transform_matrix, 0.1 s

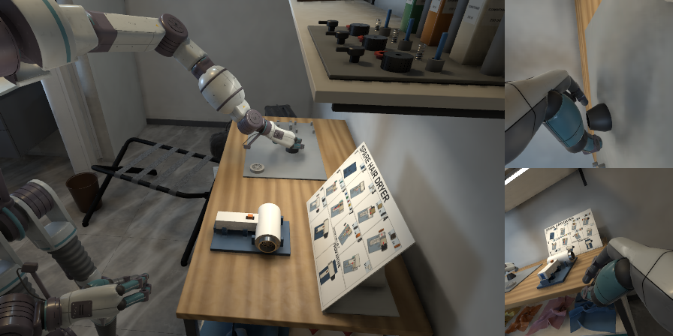R 383 4 67, 8 86 -50, 97 5 25, 6, tips 22 45 153, 30 71 155, 6 71 154. L 530 864 51, 15 82 -55, -98 18 0, 49, tips 21 -11 153, 21 -105 155, 8 -54 93. Base. Camera 817 -338 728, -31 77 -56, 92 38 2
right matrix: -0.240 0.968 0.079 0.383 0.502 0.054 0.863 0.004 0.831 0.247 -0.499 0.067; gripper: 0.006; thumb: 0.022 0.045 0.153; index: 0.030 0.071 0.155; middle: 0.006 0.071 0.154
left matrix: -0.095 -0.984 0.152 0.530 -0.538 0.179 0.824 0.864 -0.838 -0.004 -0.546 0.051; gripper: 0.049; thumb: 0.021 -0.011 0.153; index: 0.021 -0.105 0.155; middle: 0.008 -0.054 0.093
base: 0.000 0.000 0.000

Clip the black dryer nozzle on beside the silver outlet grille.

right matrix: -0.243 0.967 0.079 0.383 0.501 0.055 0.864 0.004 0.831 0.249 -0.498 0.067; middle: 0.006 0.071 0.155
left matrix: -0.095 -0.984 0.153 0.530 -0.538 0.180 0.824 0.865 -0.838 -0.004 -0.546 0.033; thumb: 0.021 -0.010 0.153; index: 0.021 -0.104 0.155
